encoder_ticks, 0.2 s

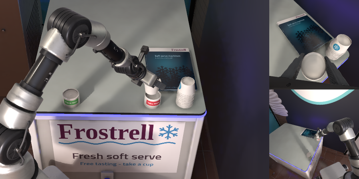R joints -6 44 -4 100 -18 -7 20, 713 26 105, 67 2 -74, 4 -100 0, 65. Torso joints 255. Camera -323 -786 1269, 55 49 -68, 69 -72 4
1985,2551,1998,3186,1845,1974,2273,65,255

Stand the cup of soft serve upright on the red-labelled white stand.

1993,2570,1999,3174,1829,1965,2286,64,255
